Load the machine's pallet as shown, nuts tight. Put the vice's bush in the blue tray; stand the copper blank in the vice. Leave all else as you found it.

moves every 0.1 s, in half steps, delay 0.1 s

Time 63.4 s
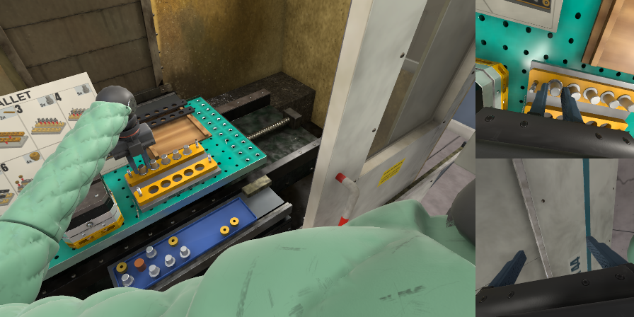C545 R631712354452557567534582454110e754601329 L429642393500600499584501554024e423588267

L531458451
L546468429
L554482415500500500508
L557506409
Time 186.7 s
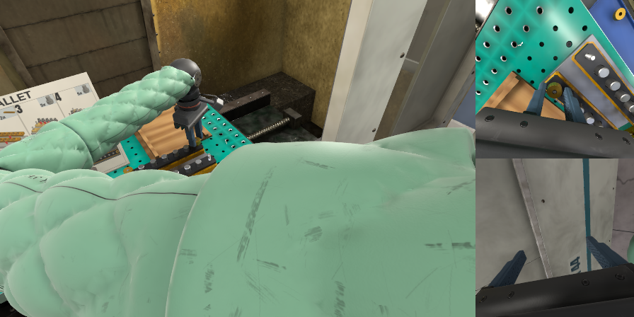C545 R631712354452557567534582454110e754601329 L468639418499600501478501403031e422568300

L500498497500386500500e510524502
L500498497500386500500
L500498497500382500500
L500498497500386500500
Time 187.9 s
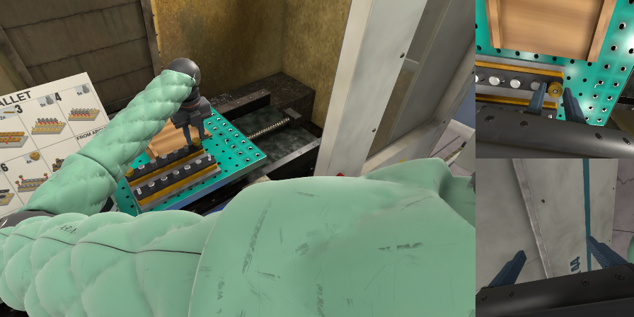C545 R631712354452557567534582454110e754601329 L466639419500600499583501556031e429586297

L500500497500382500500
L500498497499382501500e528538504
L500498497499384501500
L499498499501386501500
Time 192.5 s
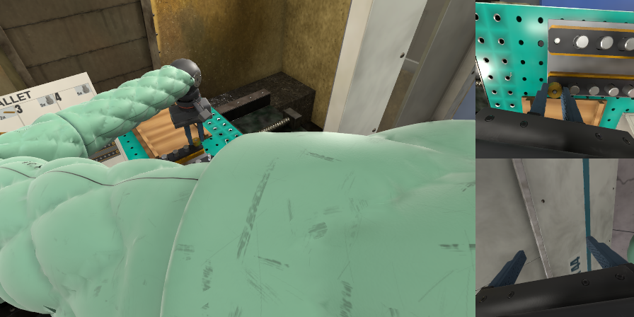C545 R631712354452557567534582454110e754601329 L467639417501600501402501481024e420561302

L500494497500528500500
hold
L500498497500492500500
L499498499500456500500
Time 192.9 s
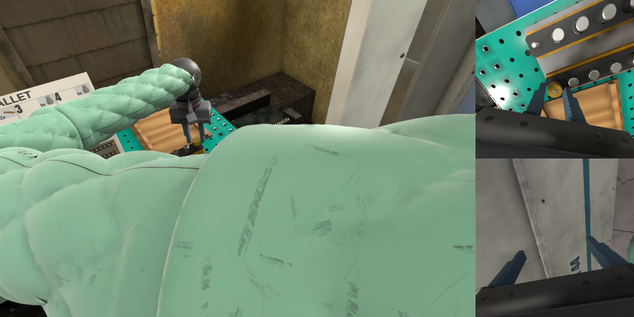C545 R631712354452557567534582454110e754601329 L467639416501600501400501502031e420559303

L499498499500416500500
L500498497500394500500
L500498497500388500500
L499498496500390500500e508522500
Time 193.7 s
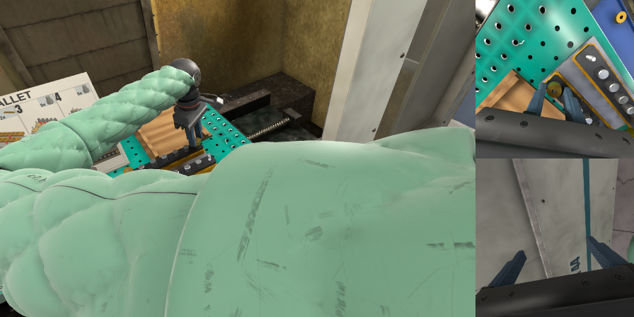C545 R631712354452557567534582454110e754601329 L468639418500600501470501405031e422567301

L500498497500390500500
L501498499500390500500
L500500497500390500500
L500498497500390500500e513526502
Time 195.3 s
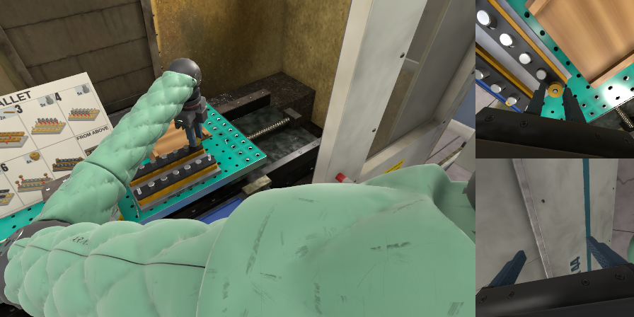C545 R631712354452557567534582454110e754601329 L465639418501600498528501596031e433592296

L499498499500390500500e531540504
L500500497500388500500
L499498496500398500500
L499498496501436501500
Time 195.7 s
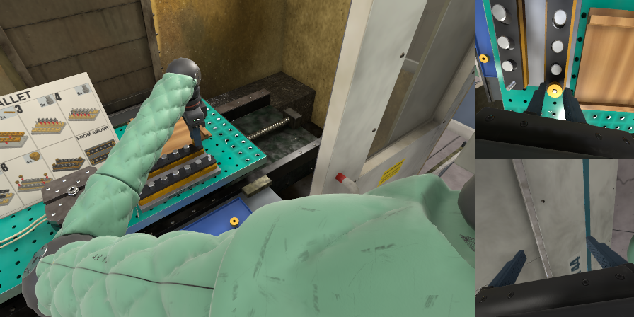C545 R631712354452557567534582454110e754601329 L466639417501600499443501582031e441603296

L500498497501476501500
hold
L500498497500500500469
hold
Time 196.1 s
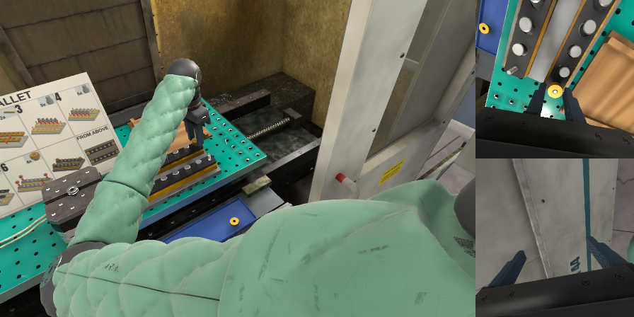C545 R631712354452557567534582454110e754601329 L466639416501600500428501570031e442605295

hold
hold
hold
hold
L500496497500548500500e483476508
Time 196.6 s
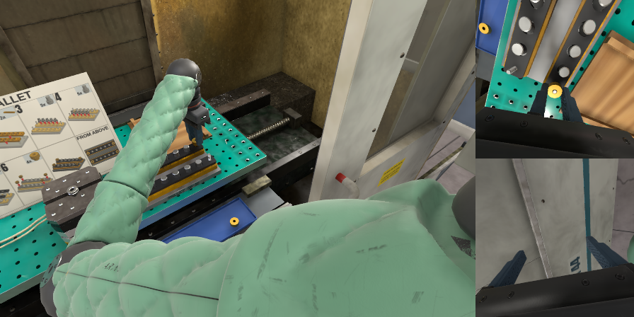C545 R631712354452557567534582454110e754601329 L466639417501600500428501569024e442605295

L500496497500594500500
L500496497500614500500
L500496497500616500500e470454509
L500496497500616500500
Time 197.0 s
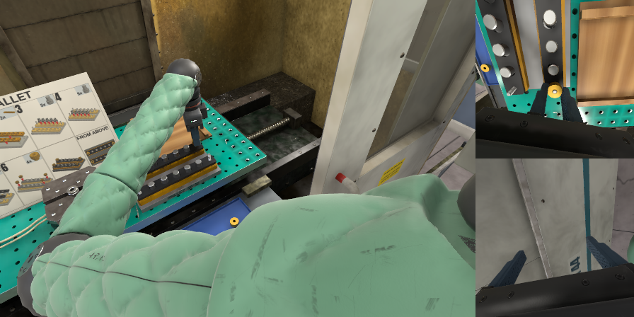C545 R631712354452557567534582454110e754601329 L466639417501600499483501599024e438599296

L500496497500614500500
L499496496500616500500
L499496496500616500500e477458511
L499496496500616500500
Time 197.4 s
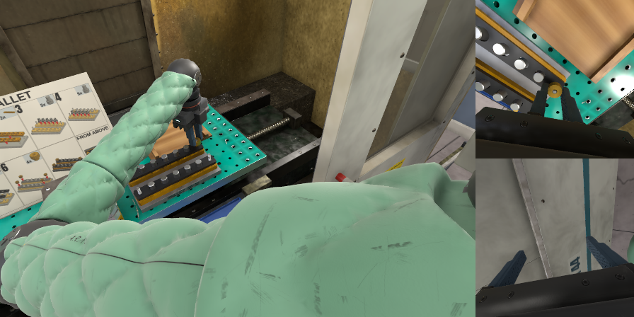C545 R631712354452557567534582454110e754601329 L466639418500600499561501579024e432590296

L500496497500614500500
L500496497500614500500
L500496497500616500500e486464514
L499496496500614500500
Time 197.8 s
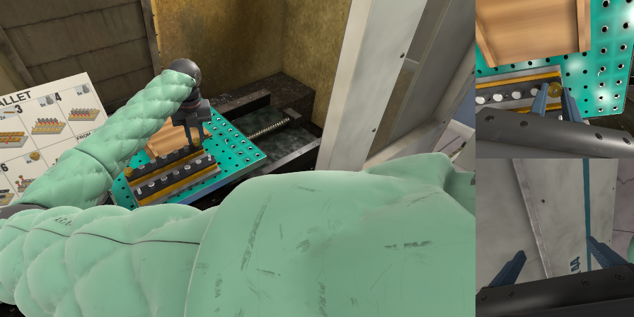C545 R631712354452557567534582454110e754601329 L466639419499600499600501508024e428582298

L499496496500614500500
L499496496500616500500
L499496496500616500500e490468512
L499496496500616500500
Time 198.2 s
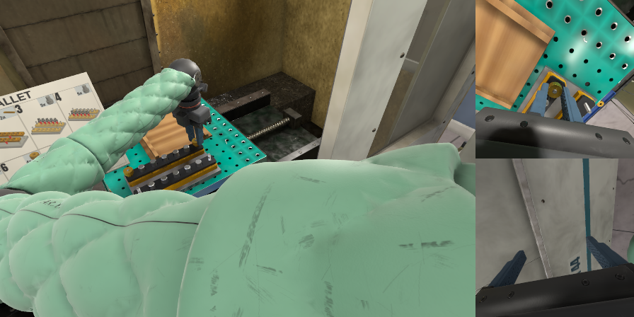C545 R631712354452557567534582454110e754601329 L468639419499600500567501426024e424574299

L497496497500616500500
L499496496500616500500
L499496496501616501500e494472514
L497496497501616501500
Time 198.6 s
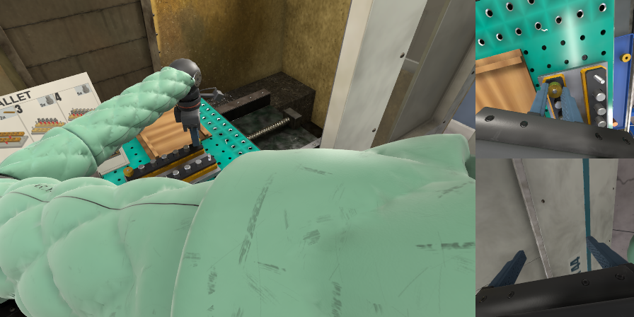C545 R631712354452557567534582454110e754601329 L468640418499600501491501400024e422568300

L497496497500620500500
L497496497500622500500
L500496497500612500500
L499496496500572500500
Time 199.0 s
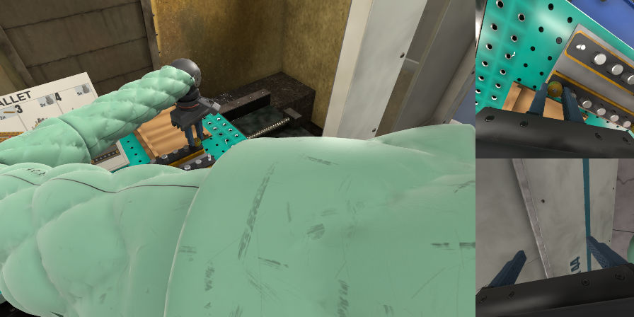C545 R631712354452557567534582454110e754601329 L468640417500600501421501438026e421564302

L499494496
L497494497500506500500e501494507
hold
hold
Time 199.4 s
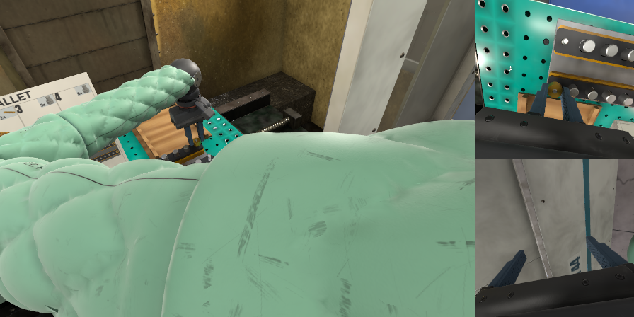C545 R631712354452557567534582454110e754601329 L468640417500600501414501449025e421562302

L499494496500528500500
L499494496500552500500
L499494496500542500500
L499494496500522500500
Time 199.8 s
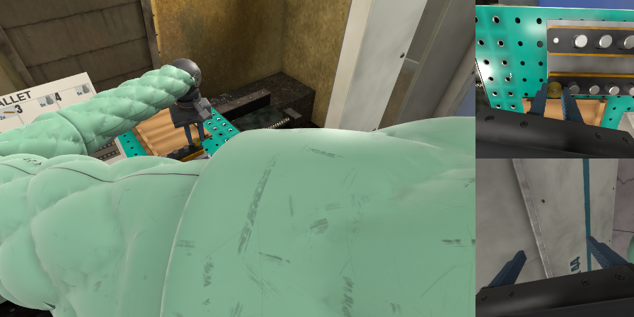C545 R631712354452557567534582454110e754601329 L468639417501600501405501470025e421561302

hold
hold
L497494497500504500515
L497494497500504500507
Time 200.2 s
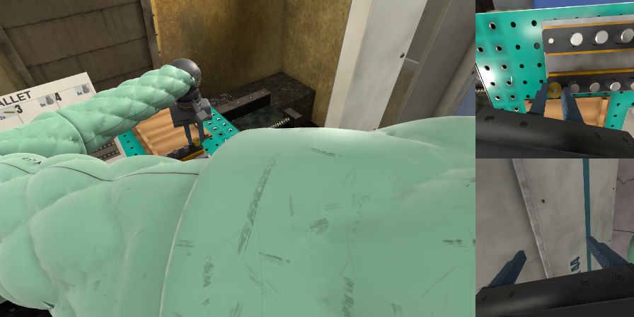C545 R631712354452557567534582454110e754601329 L468639417501600501404501472029e420561302

hold
L500498497
L500496497
L497486497500494500500
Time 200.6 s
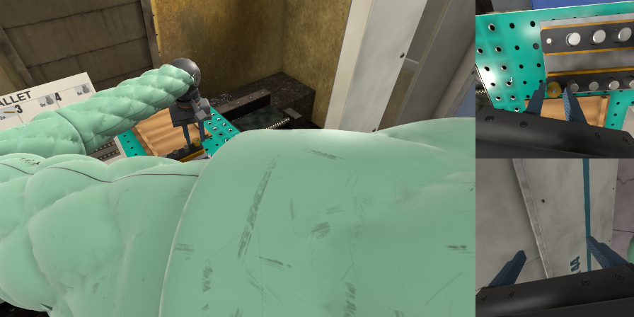C545 R631712354452557567534582454110e754601329 L467639416501600500404501473032e420561302

L494474494501486501500
L488466487501466501500
L478462480500442500500
L467470474501420499500e489496474
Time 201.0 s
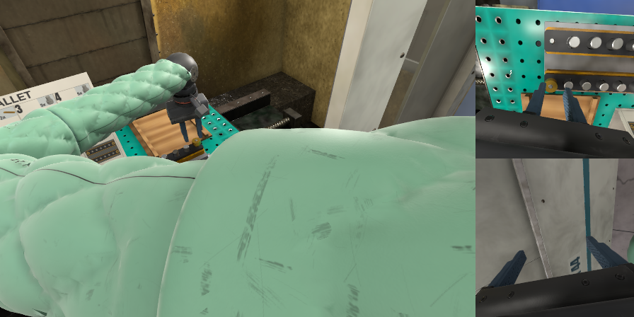C545 R631712354452557567534582454110e754601329 L465633415500600501413500451032e419560299

L460476472501406499505e488498470
L460484472500402500500e491504470
L462488472500398500500e495510474
L464490474500400500497e495510472
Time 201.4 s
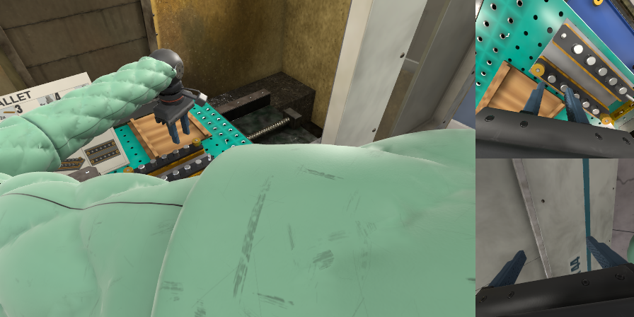C545 R631712354452557567534582454110e754601329 L457630410499600502464501407037e416560291

L465492475500400500500e496510476
L465492475500398500500e496510476
L470496474500398500500
L468496472500398500500
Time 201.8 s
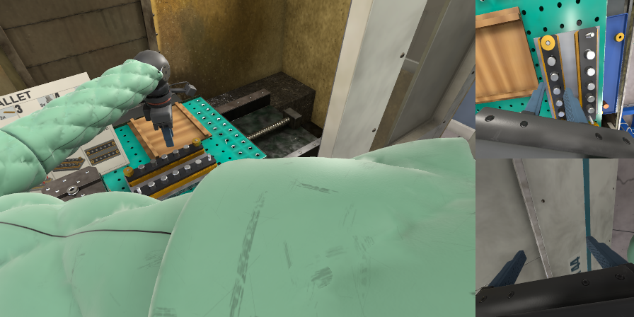C545 R631712354452557567534582454110e754601329 L451629407499600501528501404034e415561286

L467498474500400500500
L467500474500398500500
L469500477500402500500e499508482
L468500475500398500500e498506477
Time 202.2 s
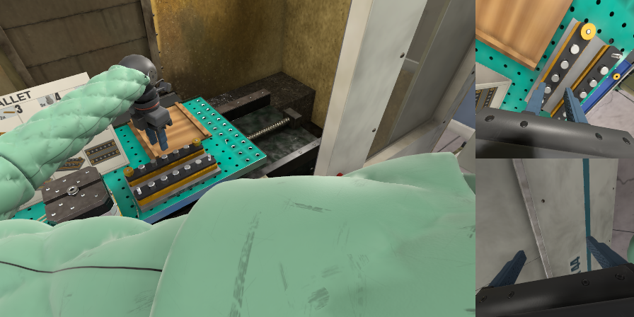C545 R631712354452557567534582454110e754601329 L443629403499600500584501446034e414564279

L464498476500398500500e499508479
L465502475500400500500e501512477
L464504474500398500500
L462506472500400500500
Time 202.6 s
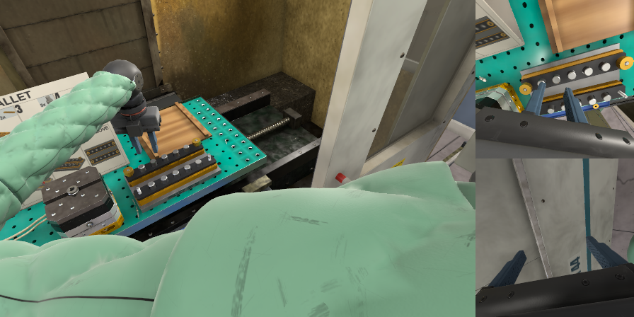C545 R631712354452557567534582454110e754601329 L434630397499600499597501525034e414565272

L462506472500400500500
L461506471500404500500
L462510472500414500500e499504479
L468514478500430500500
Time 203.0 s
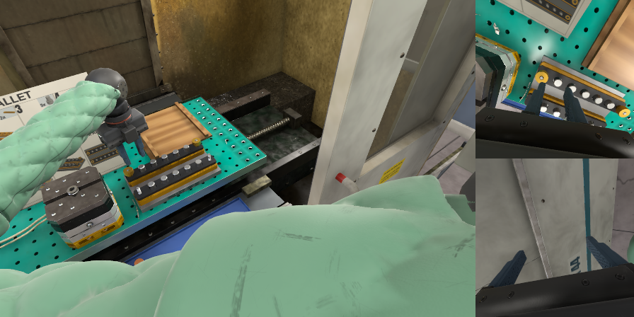C545 R631712354452557567534582454110e754601329 L425632391500600499559501581034e414567265

L475516482500446500500
L483516485500466500500
L489512491501482501500
L496506496501492501500
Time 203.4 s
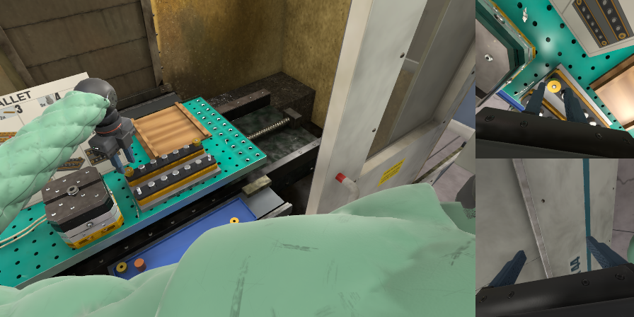C545 R631712354452557567534582454110e754601329 L421635388501600499535501594034e414568263

hold
hold
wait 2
L504496499
L506496500
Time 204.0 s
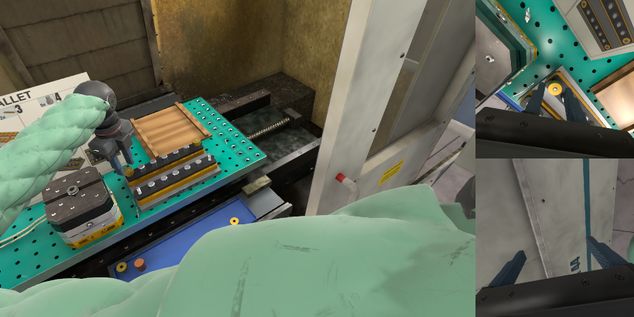C545 R631712354452557567534582454110e754601330 L420636388500600499533501594034e414569262

hold
hold
hold
L503504497
L503510497
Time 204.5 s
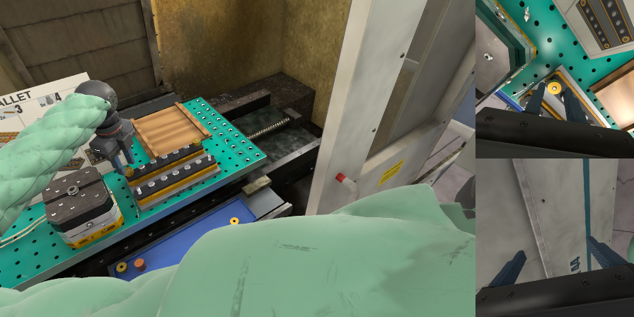C545 R631712354452557567534582454110e754601329 L421637388500600499533501594034e414569262

L503512497
L501508499
hold
hold
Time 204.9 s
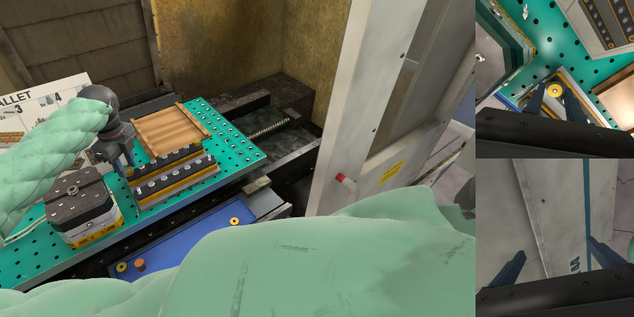C545 R631712354452557567534582454110e754601329 L421639388501600499533501594034e414570262

L503496497500500500466
hold
L501498499
hold
hold
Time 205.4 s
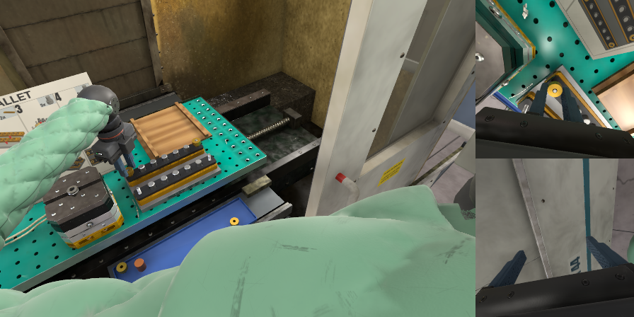C545 R631712354452557567534582454110e754601329 L421639388501600499533501594025e414570262

hold
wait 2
L501498499500546500500
L501498499500590500500
L501498499500612500500e494482511
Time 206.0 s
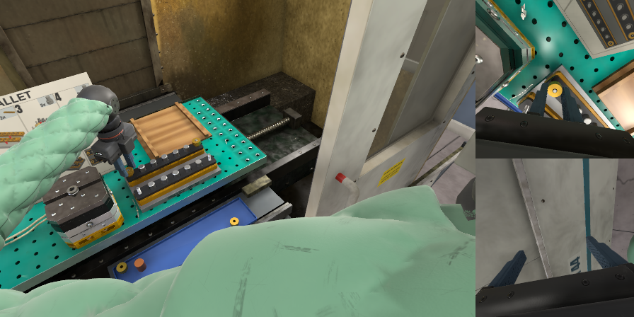C545 R631712354452557567534582454110e754601330 L421639388501600499552501585025e414569262

L501498499500614500500
L503498500501614501500
L503498500501614501500
L503498500500614500500e495484513
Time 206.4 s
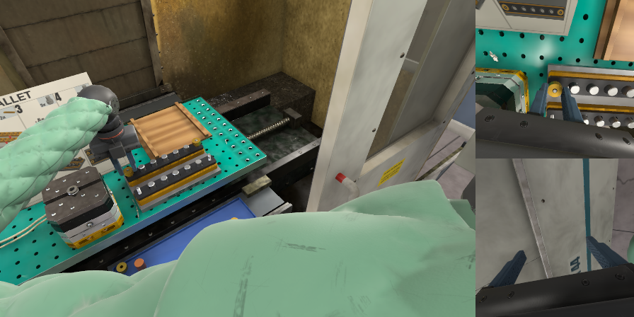C545 R631712354452557567534582454110e754601330 L421639389500600499595501532025e413566263

L503496500500616500500
L503498500501616501500
L503498500501614501500
L503498500500616500500e497486511
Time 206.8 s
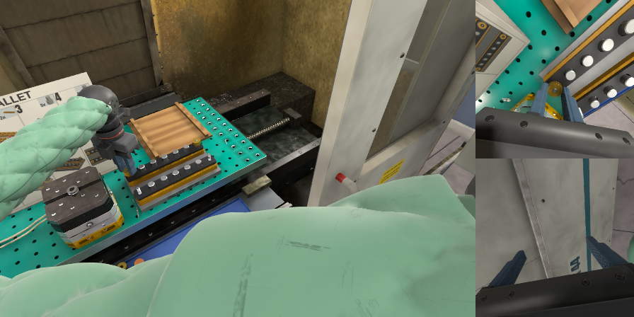C545 R631712354452557567534582454110e754601330 L422639389499600500583501444025e412562264

L504498502500614500500
L504496502500616500500
L504496502501616499500
L501496499501618499500e496484510
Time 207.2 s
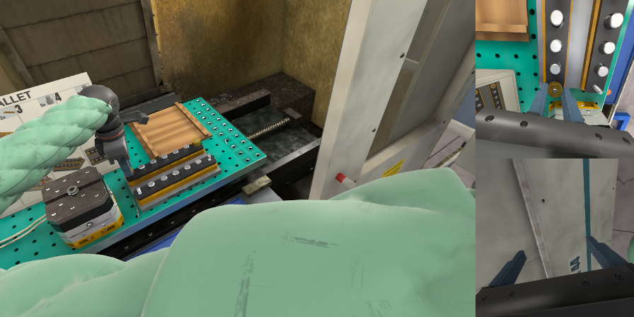C545 R631712354452557567534582454110e754601329 L424639388499600500517500401027e411560265

L499496499501616501500
L499496501501614501500
L499496501501608501500
L499496501503570500500
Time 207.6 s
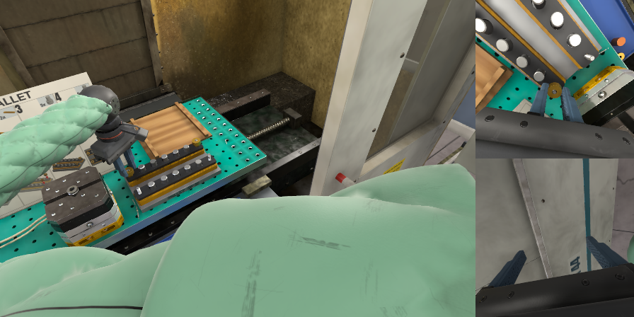C545 R631712354452557567534582454110e754601330 L423639387500600501440500420025e410557265

hold
L503496500500508500500
hold
hold
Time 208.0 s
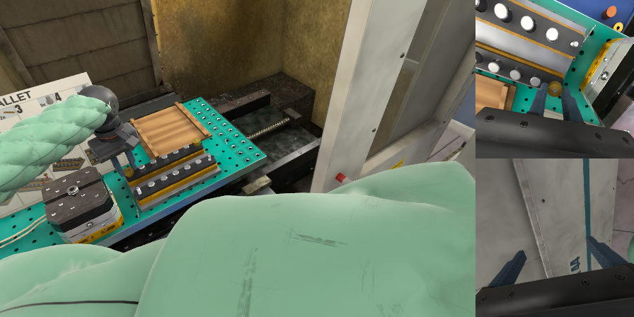C545 R631712354452557567534582454110e754601329 L423639387500600501425501434026e410556265

L503496500500530500500
L501496499500554500500e498492510
L503496497500544500500
L503496497500520500500
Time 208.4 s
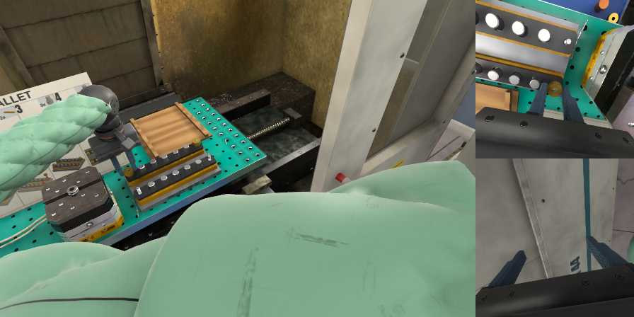C545 R631712354452557567534582454110e754601330 L423639387501600501412501453026e410555266

hold
hold
hold
hold
L501496499500528500500
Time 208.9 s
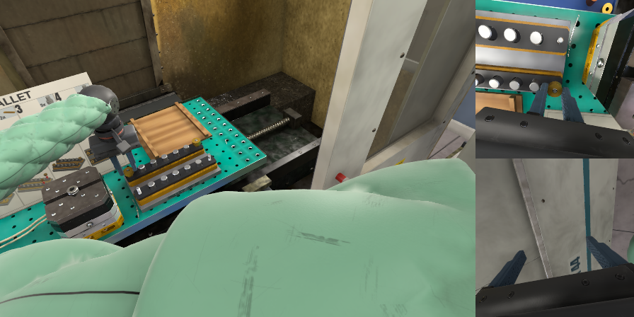C545 R631712354452557567534582454110e754601330 L423639387501600501410501457026e410555266

L501496499500552500500
L501496499501544501500
hold
hold
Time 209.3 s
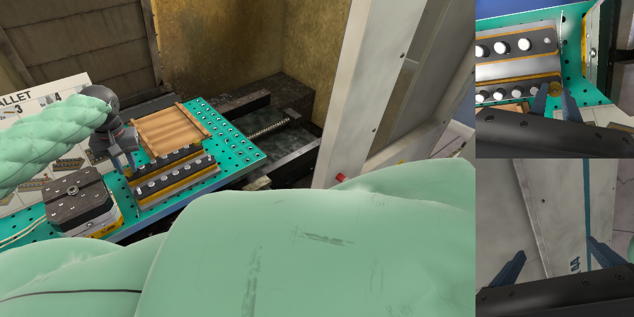C545 R631712354452557567534582454110e754601330 L423639387501600501402501480024e409555266

hold
L501496499500502500514
L501496499500502500508
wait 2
L503488497
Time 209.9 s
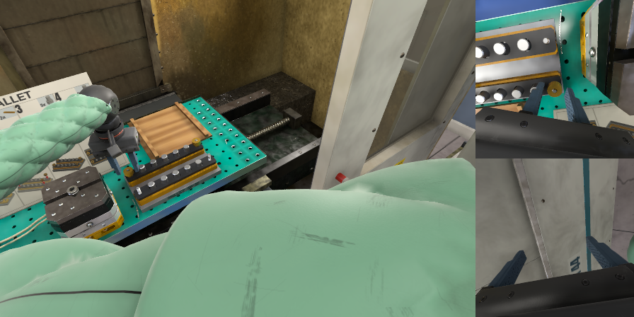C545 R631712354452557567534582454110e754601330 L423639387501600501402501481035e409555266

L503476497500498500500
L503454492500480500500
L502432479501452501500
L500420462503426500500e491470462
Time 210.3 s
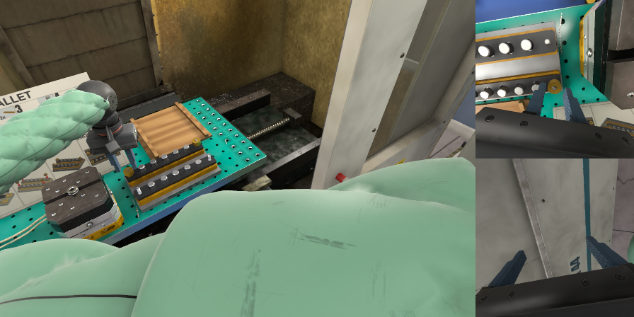C545 R631712354452557567534582454110e754601330 L423633386500600501404501472032e409552262

L500426445503406500500e491468447
L500438436503396500506
L502452432503392500500
L502464432504394499500
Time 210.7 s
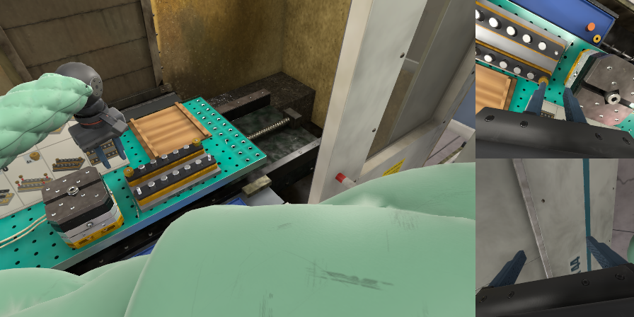C545 R631712354452557567534582454110e754601329 L423620377499600503436501423032e407547252

L502470429504392499500
L502478429504394496500
L500486428504392496500e506480434
L502498426504390496500e507478435
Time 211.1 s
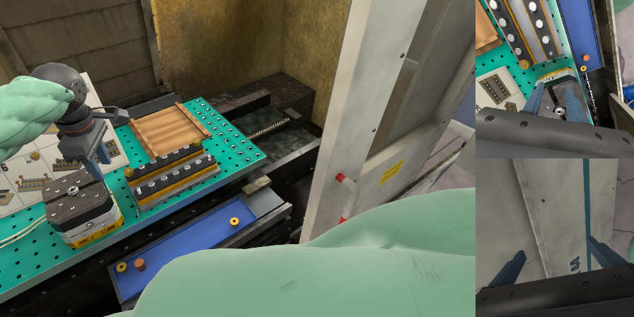C545 R631712354452557567534582454110e754601330 L423614362497600505517505402038e408542232

L505506429506394497500e509478439
L505518429506392497500
L503528434507392496500
L501544443506394494500
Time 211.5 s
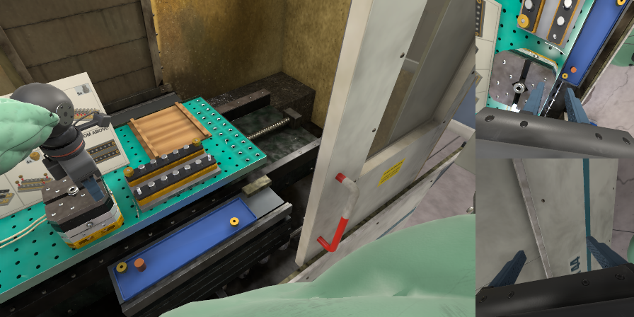C545 R631712354452557567534582454110e754601330 L422616349495600506575508435038e410538222

L503558451507392493500
L502572462507392493500
L502582470507394493500
L502598479506406494500
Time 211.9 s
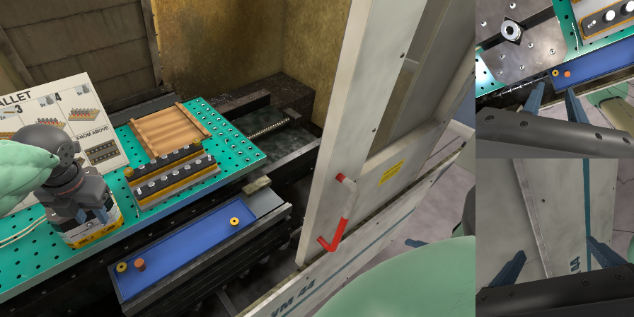C545 R631712354452557567534582454110e754601330 L421630338494600507599505515038e412539213

L503608486506434497500e500530517
L506610492504464499500
L503604494
L503594494500496500500
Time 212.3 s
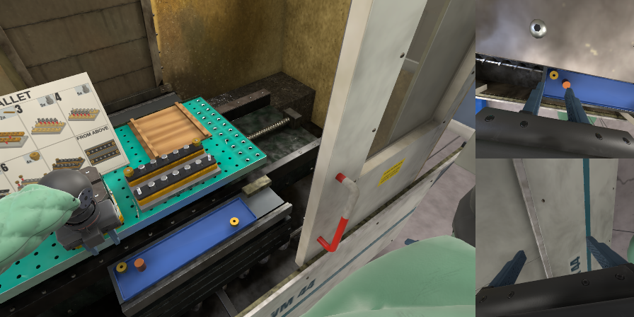C545 R631712354452557567534582454110e754601330 L420653335494600507584501554038e412546217

L502576496
L503554497
L503534497
L501514499
